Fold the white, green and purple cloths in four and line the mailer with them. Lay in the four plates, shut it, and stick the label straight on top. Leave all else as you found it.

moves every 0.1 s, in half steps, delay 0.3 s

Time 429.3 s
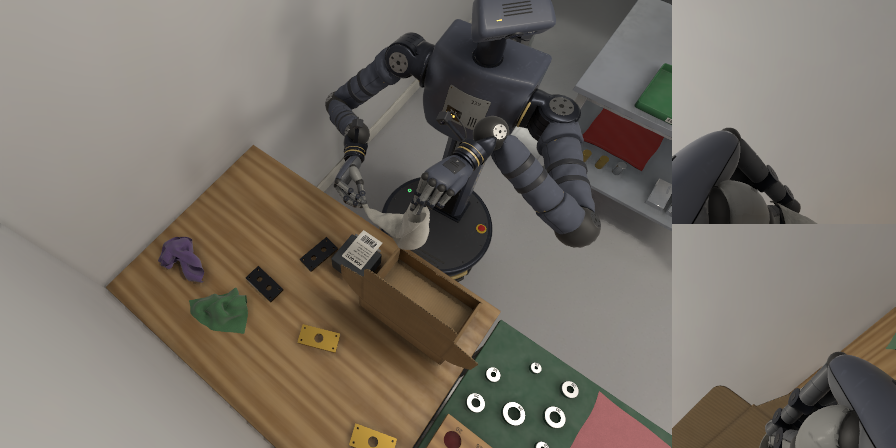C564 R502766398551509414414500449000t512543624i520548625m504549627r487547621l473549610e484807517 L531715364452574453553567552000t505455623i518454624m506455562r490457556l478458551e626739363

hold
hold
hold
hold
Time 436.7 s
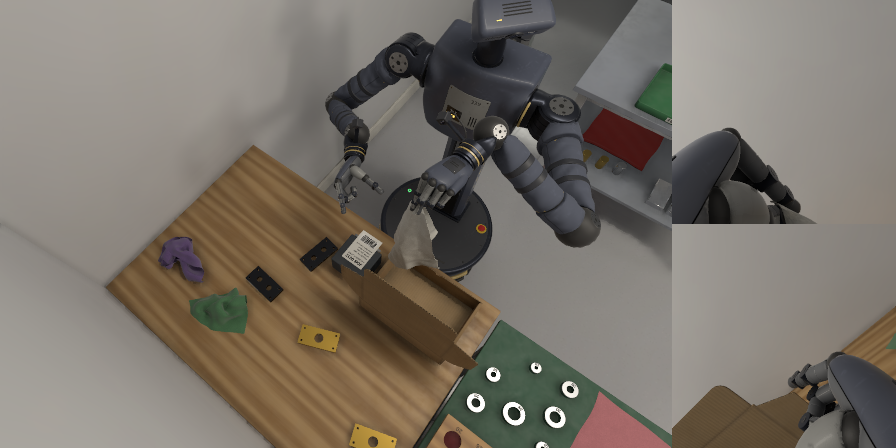C564 R502766398551509414414500449072t515487623i515605624m507544575r490540566l479539560e484807517 L531715364452574453553567552000t505455623i518454624m506455562r490457556l478458551e626739363

hold
hold
hold
hold
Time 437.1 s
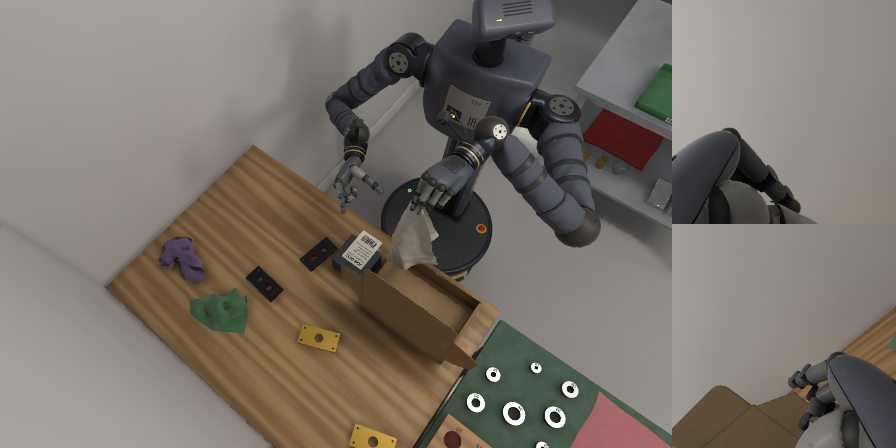C564 R502766398551509414414500449072t515487623i515605624m507544575r490540566l479539560e484807517 L531715364452574453553567552000t505455623i518454624m506455562r490457556l478458551e626739363

hold
hold
hold
hold
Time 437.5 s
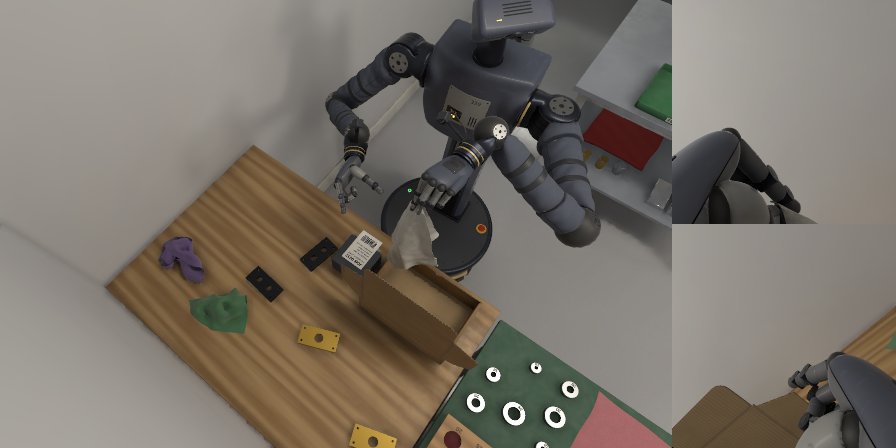C564 R502766398551509414414500449072t515487623i515605624m507544575r490540566l479539560e484807517 L531715364452574453553567552000t505455623i518454624m506455562r490457556l478458551e626739363

hold
hold
hold
hold
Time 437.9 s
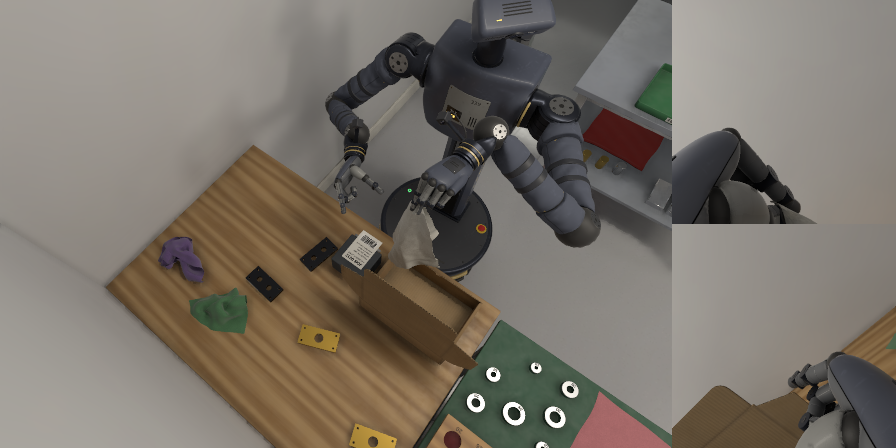C564 R502766398551509414414500449072t515487623i515605624m507544575r490540566l479539560e484807517 L531715364452574453553567552000t505455623i518454624m506455562r490457556l478458551e626739363

hold
hold
hold
hold
hold
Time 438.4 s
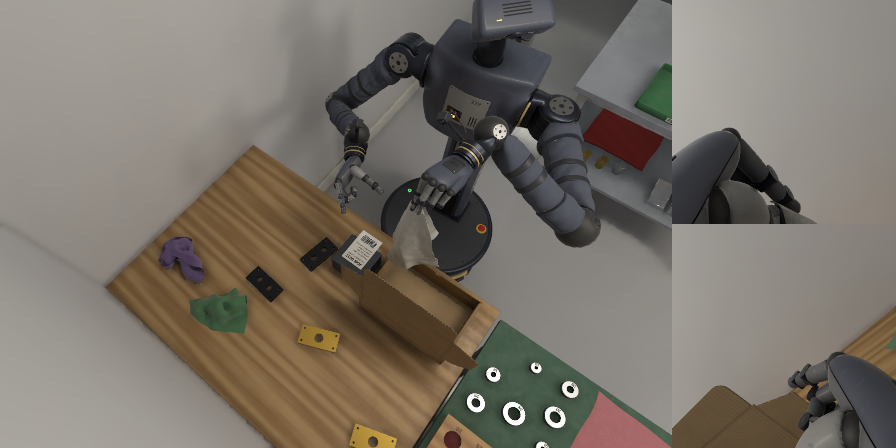C564 R502766398551509414414500449072t515487623i515605624m507544575r490540566l479539560e484807517 L531715364452574453553567552000t505455623i518454624m506455562r490457556l478458551e626739363

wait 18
Rt500509502i499497501 L500500500502496501500
R503498500t500518502i499488501 L498500499502492504500
R506498500i500488501 L496502499505486507500e486492501
R510496498t500511500i500489500 L494502498507480511500
R514496496t500510500i500489500 L494502498508478512500
R514496496t500512500i500488500 L494502498508478512500
R514496496t500512500i500489500 L495502496508476512500
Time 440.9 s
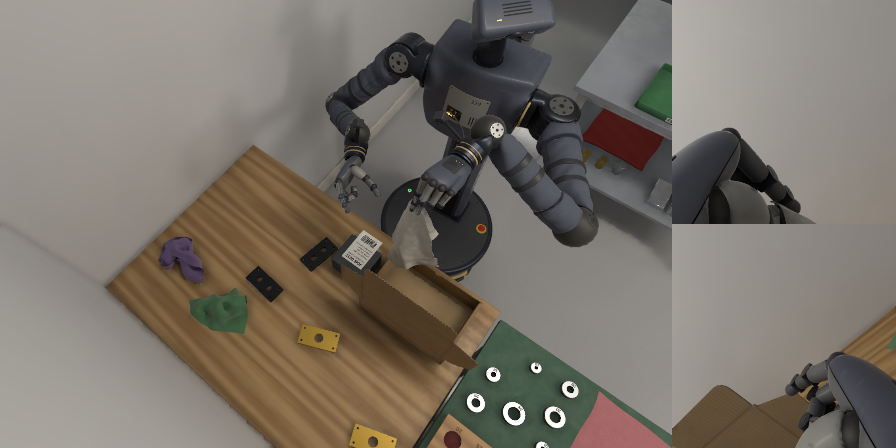C564 R503766397550509414414500449049t515504625i515592625m507544575r490540566l479539560e484807516 L531715364453574452547567558000t505455623i518454624m506455562r490457556l478458551e623738363

R514494496t500509500i500489500 L494504498507476514500
R514494496500502500500t501502499i501496499m500500499r500501499l500500499 L494504498507476514500
R514496496t500499500i500497500 L494504498508476512500
R514496496t500501500i500496500 L494502498508478512500
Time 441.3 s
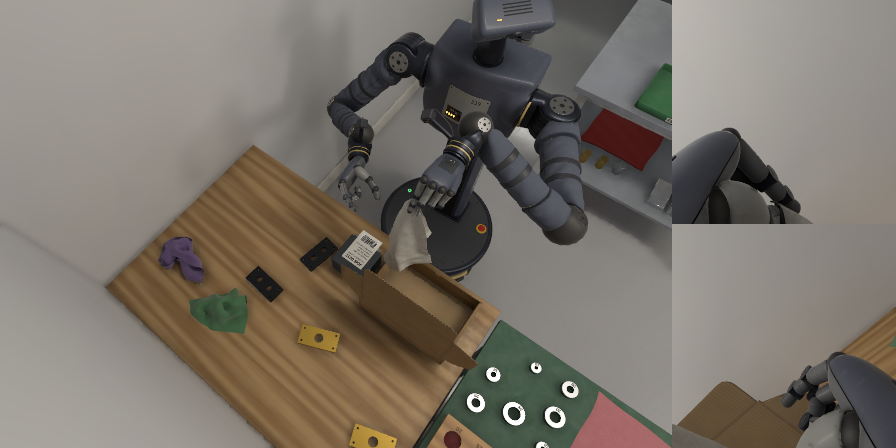C564 R506765396551509414414500449028t515517625i515578626m507544575r490540566l479539560e486809512 L529716363454573448529567568000t505455623i518454624m506455562r490457556l478458551e616737364

R513496498t501508499i501490499m500500498r500500498l500500499 L493500499507478514500
R513496498t500502500i500498500m499500500r500500501l501500500 L494500498507476514500e468490510
R512496495t499500500i500503500r500500501l500500501 L493502499507476514500e479474509
R512496495t499498500 L491502498507478514500e502434510
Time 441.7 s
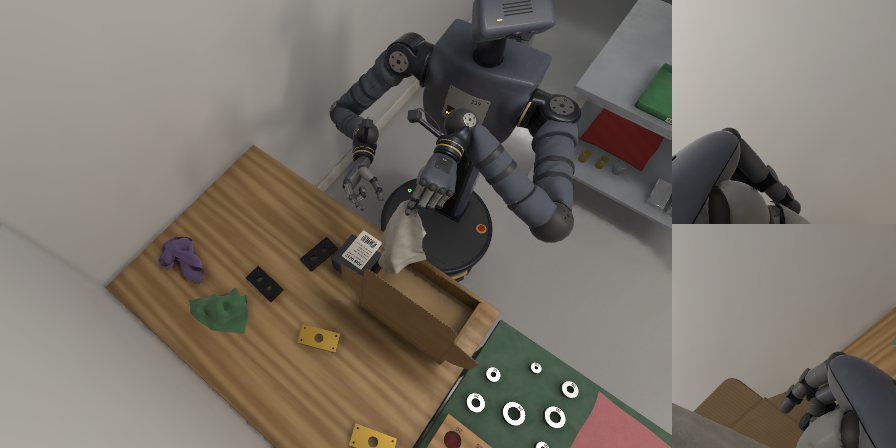C564 R509764395550509414413500450023t515519625i515572625m507544574r490541565l479539559e488811509 L528716362456571445511565576000t505455623i518454624m506455562r490457556l478458551e608737366

R514496496m500500501 L494502498507478514500e516404516
R514494496 L498500496508478515500e515400523
R513494498 L497502497508478515500e506416526
R513494498 L494502498507478516500e495428530
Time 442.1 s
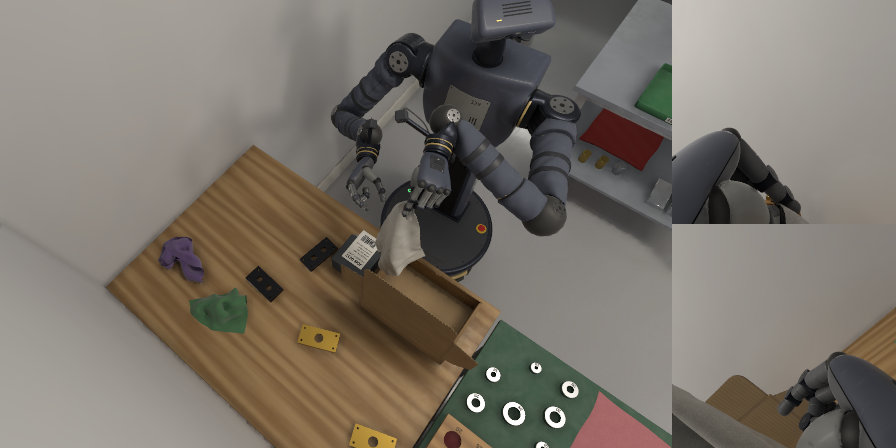C564 R511764394550509414413500450022t515521624i516572625m506544574r490540566l478539560e489812506 L526717362459570441491561579000t505455623i518454624m506455562r490457556l478458551e607724369

R512496495500502500500 L494502498506478515500e489438532
R512496495 L494500498507478514500e486446532
R514496496 L495502496507480514500e483458530
R510498498 L496500499504484511500e486472522
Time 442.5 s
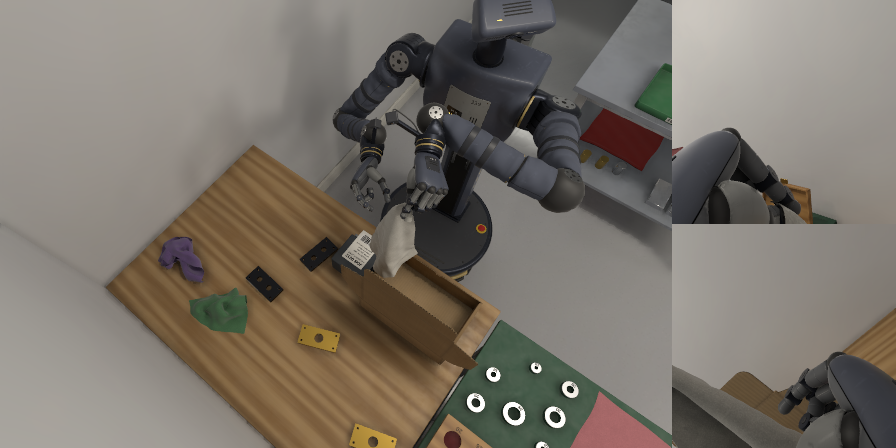C564 R514762394550509414413500450022t515521624i516573625m506544574r490540566l478539560e491813503 L526717361461568438470555578000t505455623i518455624m506455562r490457556l478458551e607708375

R507498498 L497500500502490507500
hold
Le500494503
hold
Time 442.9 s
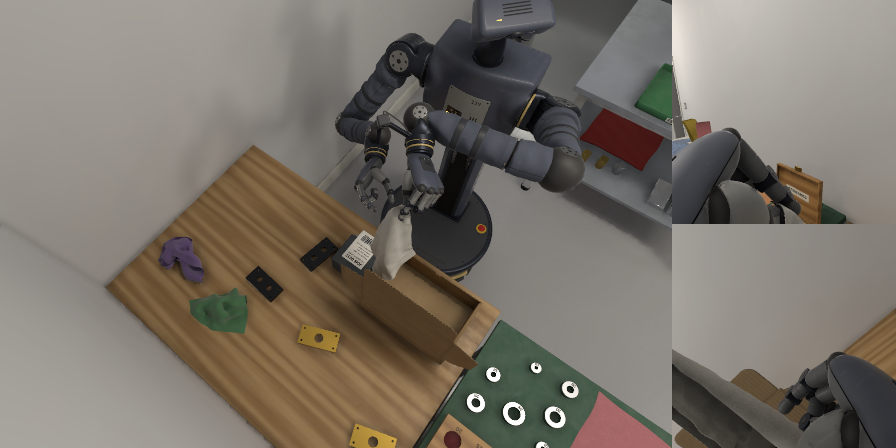C564 R516762393549509413413500451022t515521624i516573625m506544574r490540566l478539560e493814500 L525718360463567435456549575000t505455623i518455624m506455562r490457556l478458551e604702380

hold
hold
hold
hold
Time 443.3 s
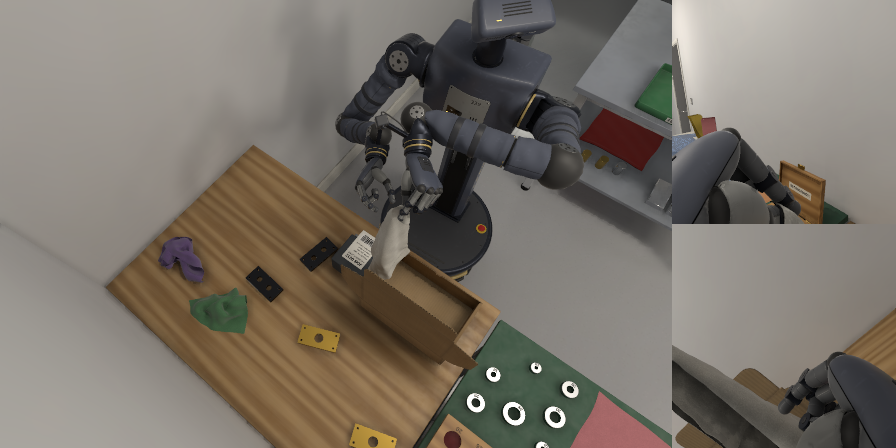C564 R517762392549509413413500451022t515521624i516573625m506544574r490540566l478539560e493814500 L525718360463567435455548575000t505455623i518455624m506455562r490457556l478458551e604701380

hold
hold
hold
R500500500
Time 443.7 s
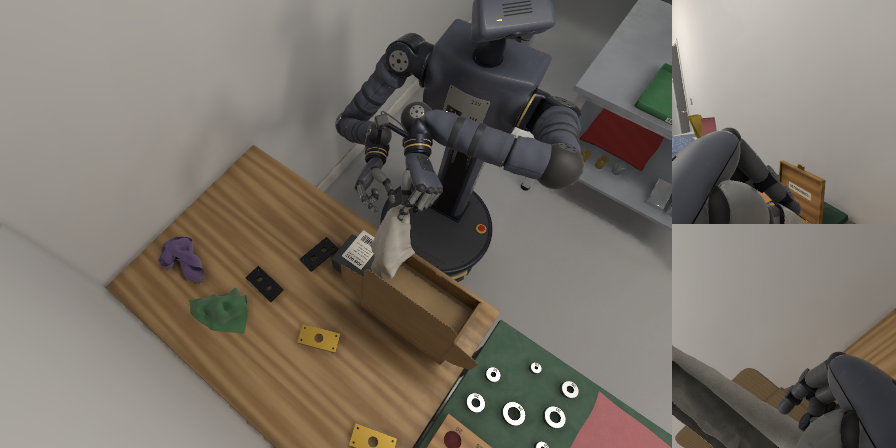C564 R517762392549509413413500451022t515521624i516573625m506544574r490540566l478539560e493814500 L524718360463567435455548575000t505455623i518455624m506455562r490457556l478458551e604701380

hold
hold
hold
hold
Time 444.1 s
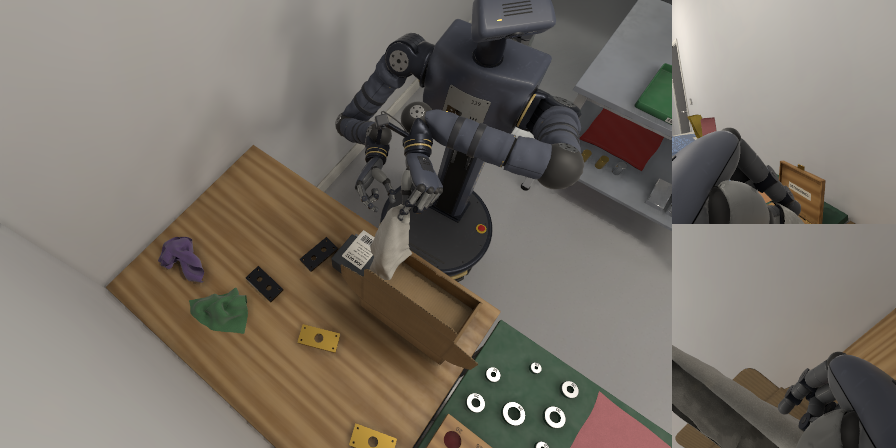C564 R517762393549509413413500451022t515521624i516573625m506544574r490540566l478539560e493814500 L524718360463567435455548575000t505455623i518455624m506455562r490457556l478458551e604701380

hold
hold
hold
hold
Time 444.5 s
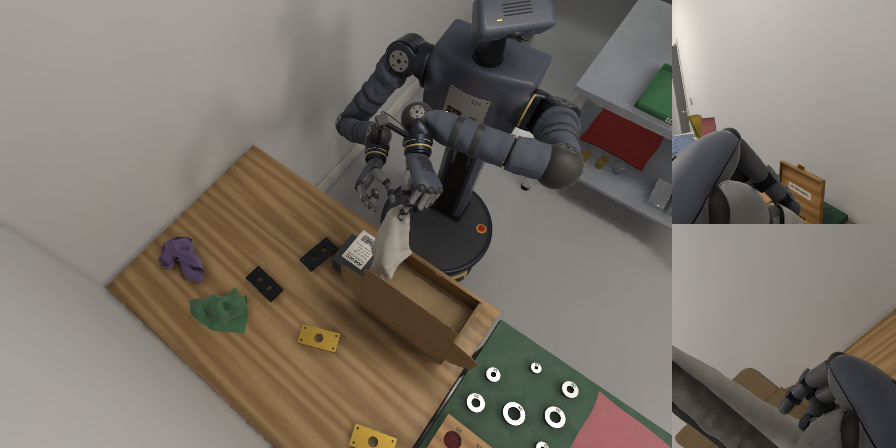C564 R517762392549509413413500451022t515521624i516573625m506544574r490540566l478539560e493814500 L525718360463567435455548575000t505455623i518455624m506455562r490457556l478458551e604701380

hold
R505500497500504500500t500501500
R512500492500506500500t501506499i500495499m500500499r500500499l501500499
R523498485500512500500t500503500i499498500m501500500r500499500l501500500e537516463
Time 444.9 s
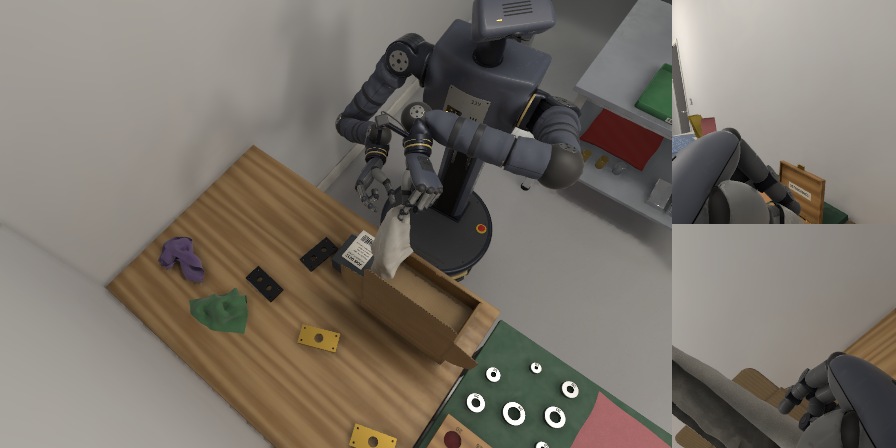C564 R517762392549509413413500451022t515521624i516573625m506544574r490540566l478539560e493814500 L525718360463567435455548575000t505455623i518455624m506455562r490457556l478458551e604701380

R532496477500518500500t500503500i500498500r500500499e555520447
R535496474500520500500t501508499i501492499m500500498r500500498l500500498e565520442
R535496474500520500500t500500501i500499500m499500500r500501500l500500499e551510446
R532498477500518500500t500506499i500494499m499500499r500500499l500500499e528498451
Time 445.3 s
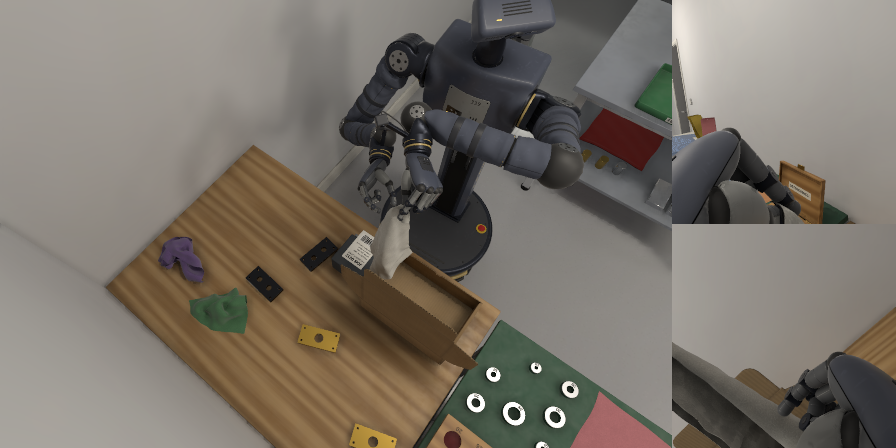C564 R520762390543509410410500457017t515525624i515570625m507544574r490540566l479539560e501817493 L524718360463567435455548575000t505455623i518455624m506455562r490457556l478458551e604701380

R529498478500516500500t499495501i499503501m500500501r500500501l500500501e515492455
R523498475500514500500i499503501m500500501r500500501e505486454
R519498471500514500500e496482455
R510500467500512500500e492478457
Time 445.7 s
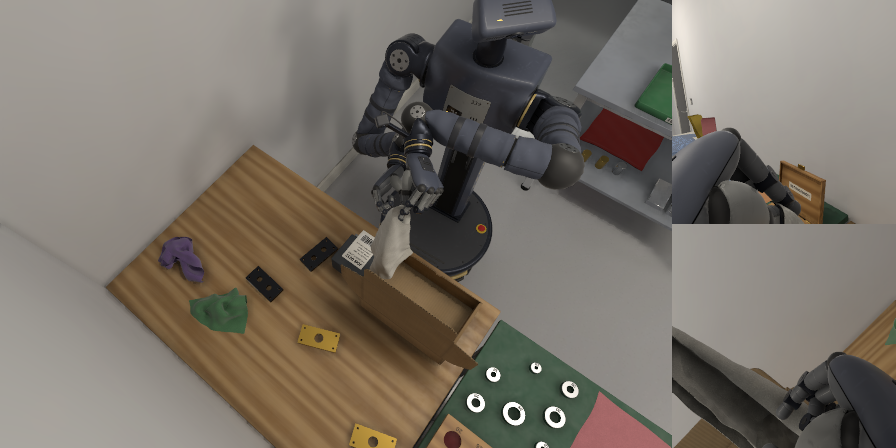C564 R527761384530509405405500470010t516530624i516565624m506544573r490540565l479539558e508817482 L525718360463567435455548575000t505455623i518455624m506455562r490457556l478458551e604701380

R501502462500510500500e498482465
R497500469500506500500
R496500481500504500500 L500498500
hold
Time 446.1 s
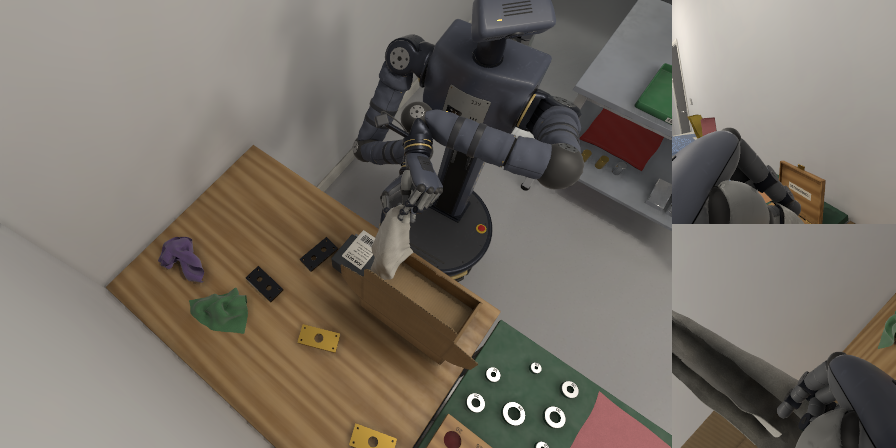C564 R529761378521508403402500479017t515524624i515569626m506544574r490540566l478539559e507813473 L525718360463567435455548575000t505455623i518455624m506455562r490457556l478458551e604701380

hold
hold
R500500500 L500500500
hold
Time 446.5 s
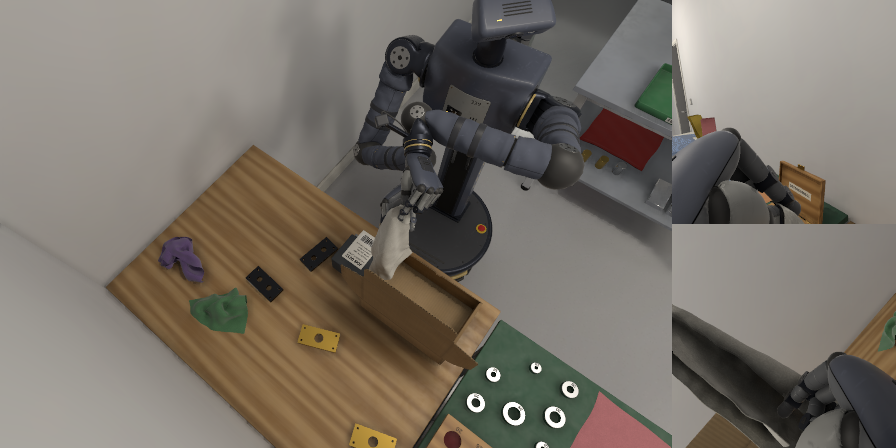C564 R528761374518508402402500482017t515524624i515569626m506544574r490540566l478539559e508813471 L525718360463567435455548575000t505455623i518455624m506455562r490457556l478458551e604701380

hold
hold
hold
hold
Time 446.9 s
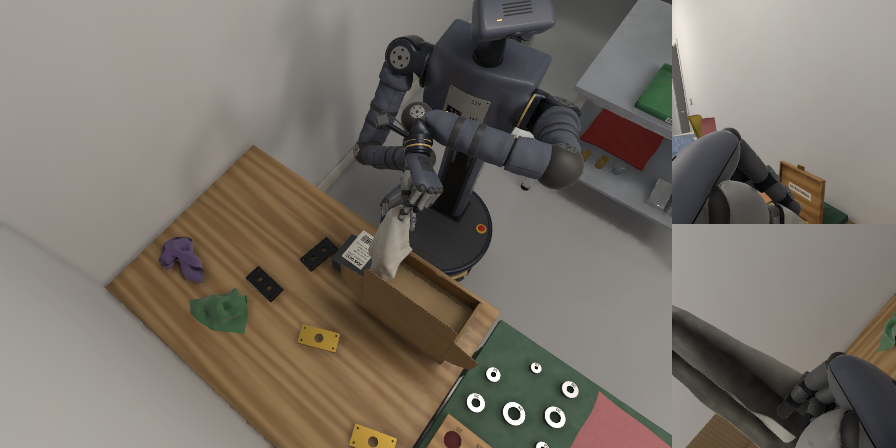C564 R528761374518509402402500482017t515524625i515569626m506544574r490540566l478539559e508813471 L525718360463567435455548575000t505455623i518455624m506455562r490457556l478458551e604701380

hold
hold
hold
hold
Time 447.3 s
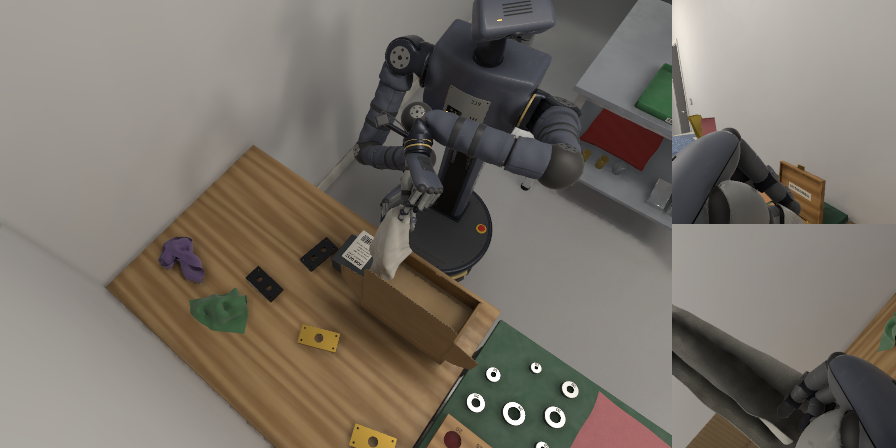C564 R528761374518509402402500482017t515524624i515569626m506544574r490540566l478539559e508813471 L525718360463567435455548575000t505455623i518455624m506455562r490457556l478458551e604701380

hold
R500498500
R499494502
R499494502
R500494503
hold
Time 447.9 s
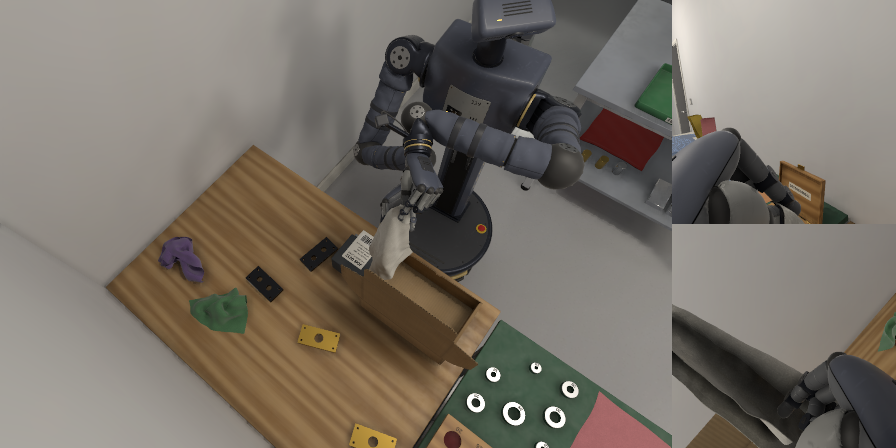C564 R528761374518509402402500482017t515524625i515569626m506544574r490540566l478539559e508813471 L525718360463567435455548575000t505455623i518455624m506455562r490457556l478458551e604701380

hold
hold
hold
Rt500506500i500494500
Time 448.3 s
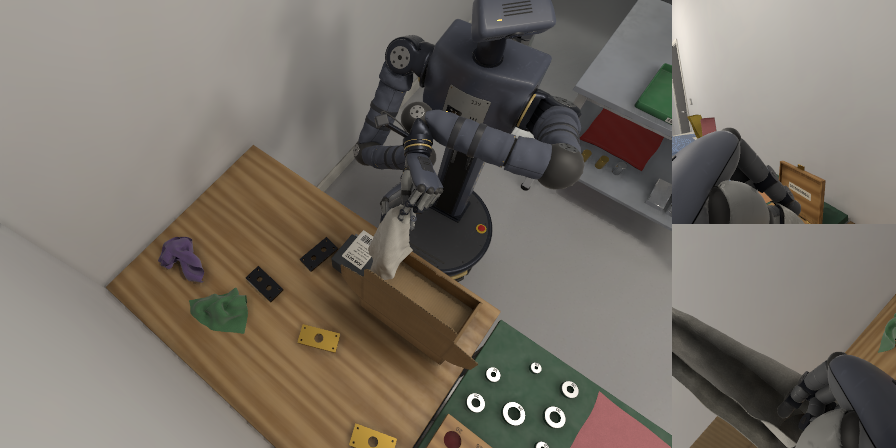C564 R528760374518509402402500482017t515524625i515569626m506544574r490540566l478539559e508812470 L525718360463567435455548575000t505455623i518455624m506455562r490457556l478458551e604701380

hold
R500500500t500506500i500494500
Rt500505500i500494500
Rt500505500i501494500
Rt500505500i501493500
Rt500505500i501493500
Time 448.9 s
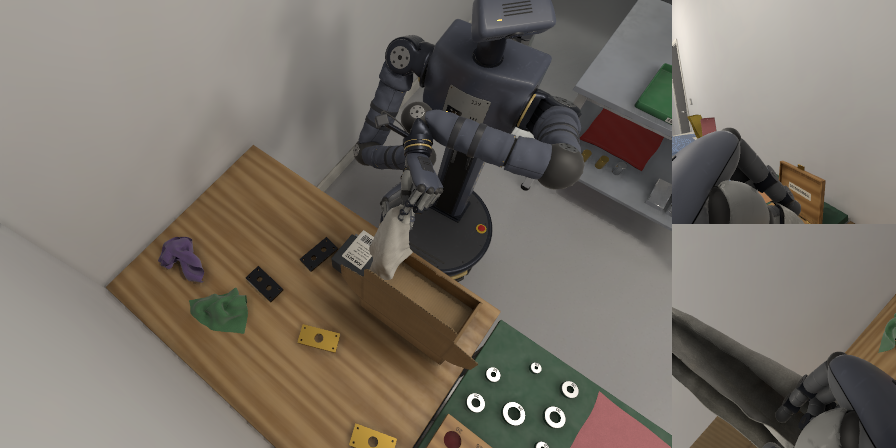C564 R528760374518509402402500482008t515531625i515563626m506544574r490540566l478539559e508812470 L525718360463567435455548575000t505455623i518455624m506455562r490457556l478458551e604701380

Rt500505500i501493500
Rt500505500
Rt500505500i501495499
Rt500507499i501494498
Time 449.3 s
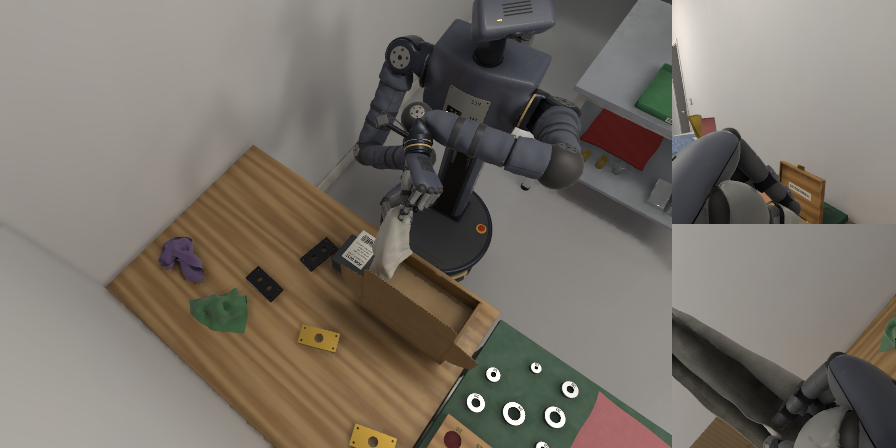C564 R528760374518509402402500482000t515537625i516555626m506544574r490540566l478539559e508812470 L525718360463567435455548575000t505455623i518455624m506455562r490457556l478458551e604701380

Rt500508499
Rt500506499i500497499
Rt501508497i501492497m500500499r500500499
Rt502514495i502485495m500500497r500500497l501500497
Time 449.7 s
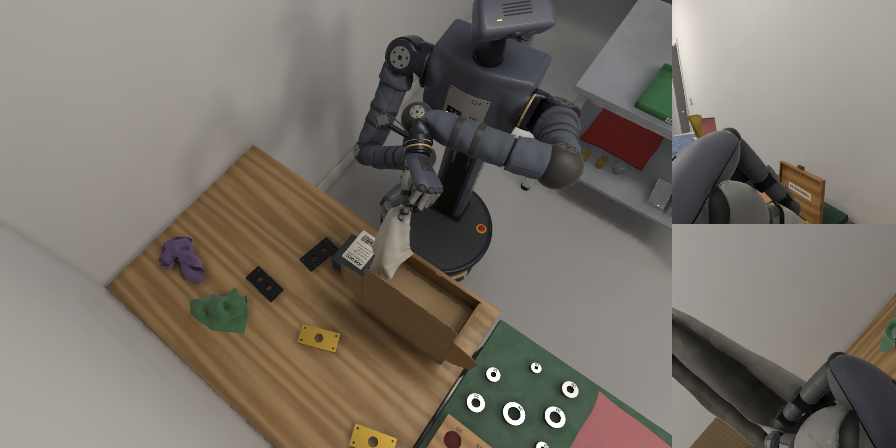C564 R528760374518509402402500482000t515539625i517553626m506544574r490540566l478539559e508812470 L525718360463567435455548575000t505455623i518455624m506455562r490457556l478458551e604701380

Rt502517493i503482493
Rm500500497r500500497
Rm500500497r500500497l501500498
Rm500500497l501501498
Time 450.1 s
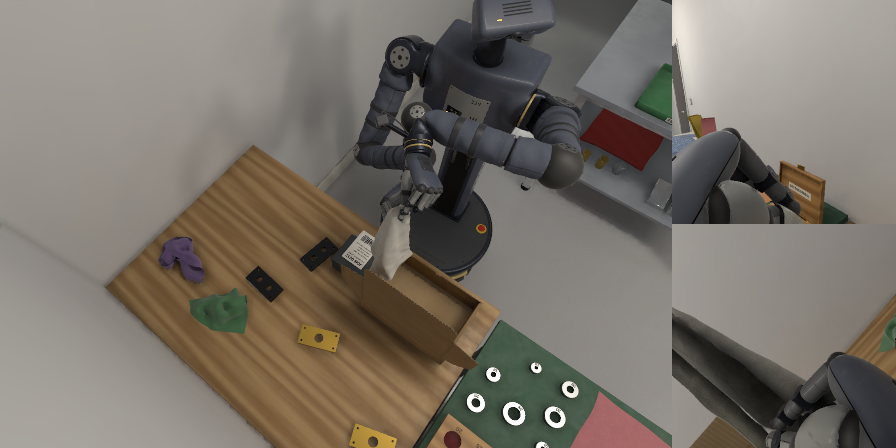C564 R528760374518509402402500482000t514540625i516552626m506544572r490540564l479539558e508812470 L525718360463567435455548575000t505455623i518455624m506455562r490457556l478458551e604701380

Rm500500497r500500497l500500498
Rm500500497l500500498
R497498500500500503500m500500497r500501497l500500498 L503500500
R495496503502500507500m500500497l500501498 L506502500500504497500e512492502
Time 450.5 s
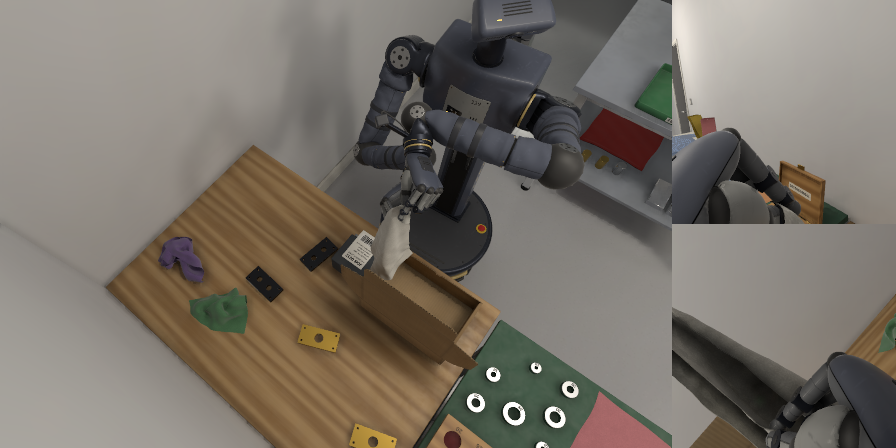C564 R528760374518509402402500482000t515540625i517551626m506544568r490540561l479540555e508812470 L525718360463567435455548575000t505455623i518455624m506455562r490457556l478458551e604701380

R486490507504500514500m500500497 L508504499498508496500e523486501
R480484512506500521500m500501498r499501498l500501499 L514506499497512495500e533486499
R474482515508500525500l500501499 L518510500496514492500e540482499
R474482515506500526500r500501499 L518512500496516492500e543478502
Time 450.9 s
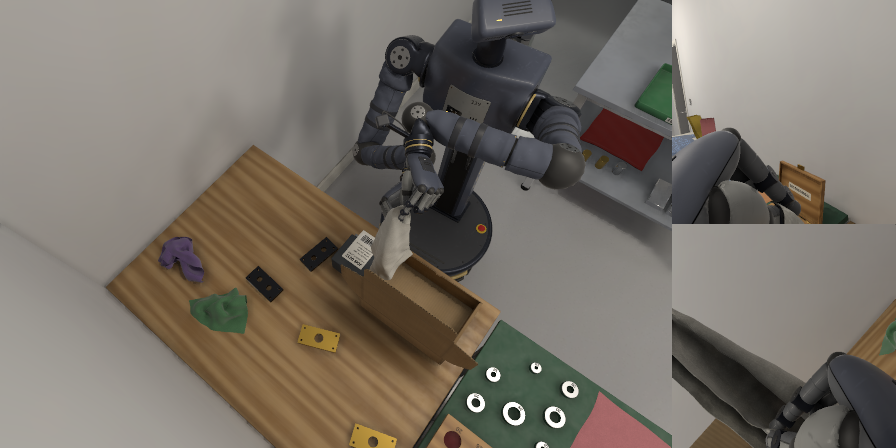C564 R527759375518510402402496482000t515540625i517551626m506544565r490541558l479540552e506812470 L525718360463567436457549576000t505455623i518455624m506455562r490457556l478458551e607700380

R473480514506500526500r500502499 L517512499495516493500e541484501
R473480514508500528500 L516512500496516492500
R473480514508498528500 L513512500496516492500
R473480514509498526500e450468510 L512510502495516493500
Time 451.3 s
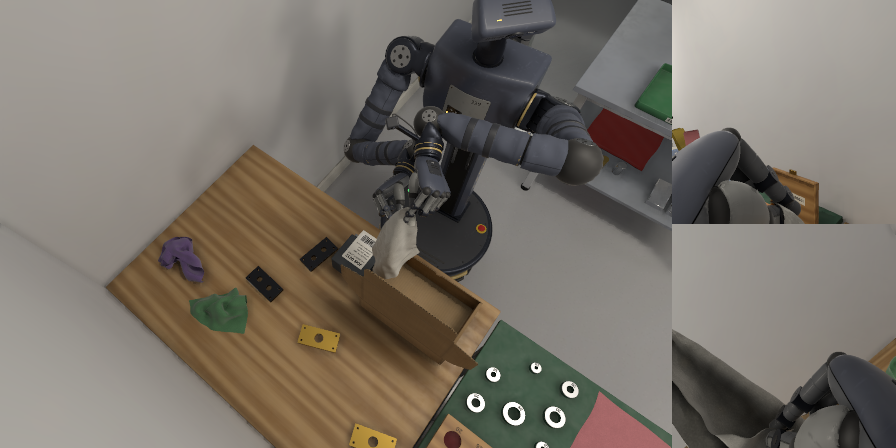C564 R522756378515518403404479481000t515541625i517551626m506545563r490542556l478541551e497807472 L529720360459567438468553578000t505455623i518455624m506455562r490457556l478458551e615696380

R471480515509500526500 L509510505494516492500
R473482516509498526500 L508510506494516492500
R473482516509496526500 L506510508494516492500
R471482515509496526500 L505510510495518493500
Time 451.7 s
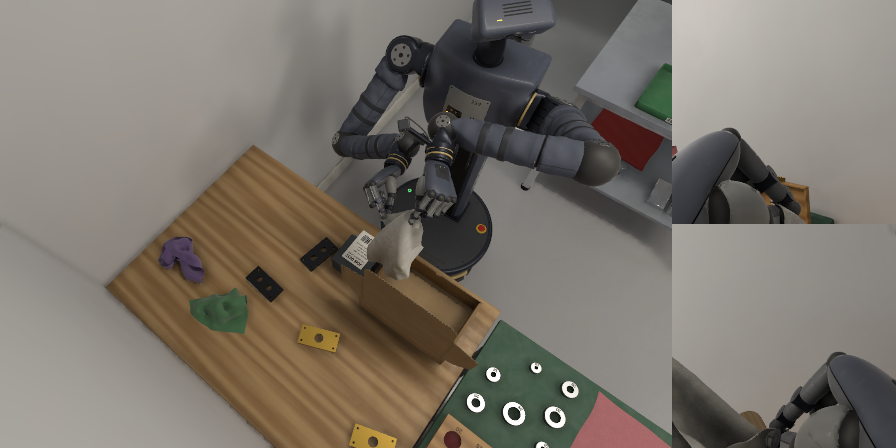C564 R516752381511528405410462478000t515541625i517552626m506545563r490543556l478541551e487801474 L531723360456567440480558579000t505455623i518455624m506455562r490457556l478458551e622697378

R471480515509496526500 L505510510495518493500
R473480514511494525500e452456525 L506510508494516492500
R473480514512492526500e451452530 L506510508494516492500
R471480515512492526500e459454530 L504510511494516492500
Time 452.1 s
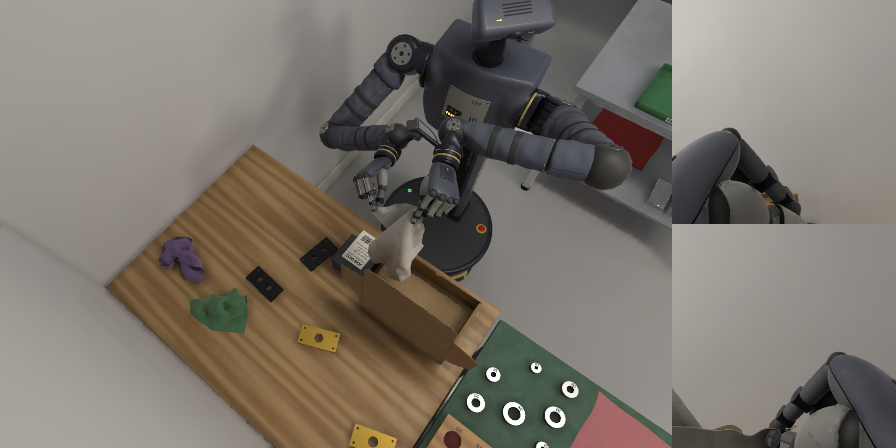C564 R509749384507536407420447473000t514541625i517552626m506545563r490543556l478541551e477794479 L532725362452567443494562578000t505455623i518455624m506455562r490457556l478458551e628699377

R473480516511492525500e460456535 L505510510495516493500
R474480515511492525500e462454536 L505510510495516493500
R473480514512492523500e463450537 L504510511494518492500
R470480514512492523500 L501510511492518494500
